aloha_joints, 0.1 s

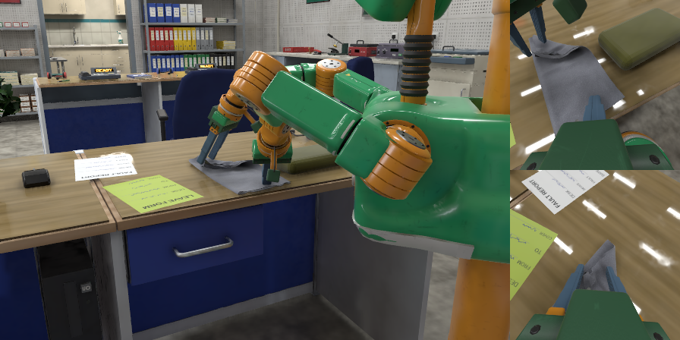R joints 115 42 -119 72 -88 61 -141, 541 -270 171, 50 -8 -86, -16 -99 -1, 42. L joints 119 -6 -115 96 84 -26 49, 354 -186 152, 28 -61 -74, -92 -40 -1, 0. Torso joints 579. Camera 67 771 476, 30 -91 -29, -95 -31 -1
[2.070, -0.112, -2.013, 1.672, 1.460, -0.461, 0.847, 0.00, 2.007, 0.738, -2.071, 1.255, -1.528, 1.058, -2.458, 0.53, 0.579]

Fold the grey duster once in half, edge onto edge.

[2.067, -0.115, -2.014, 1.667, 1.464, -0.463, 0.843, 0.00, 2.028, 0.709, -2.042, 1.174, -1.486, 1.113, -2.522, 0.60, 0.579]
